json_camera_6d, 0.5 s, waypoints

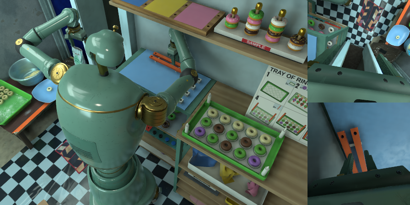R 132 -251 1531, 3 64 77, -61 62 -49, 31. L -438 -332 1506, 4 64 77, -88 -35 33, 110. Base. Camera 1105, -3 -64 -77
{"right": {"position": [0.132, -0.251, 1.531], "rotation": [0.790, 0.459, -0.408, -0.613, 0.621, -0.488], "gripper": 0.031}, "left": {"position": [-0.438, -0.332, 1.506], "rotation": [-0.474, 0.689, -0.548, -0.880, -0.346, 0.326], "gripper": 0.110}, "base": [0.000, 0.000, 0.000]}

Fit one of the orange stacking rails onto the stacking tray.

{"right": {"position": [0.095, -0.269, 1.554], "rotation": [0.789, 0.459, -0.408, -0.613, 0.621, -0.487], "gripper": 0.041}, "left": {"position": [-0.438, -0.332, 1.506], "rotation": [-0.466, 0.693, -0.550, -0.884, -0.341, 0.319], "gripper": 0.110}, "base": [0.000, 0.000, 0.001]}
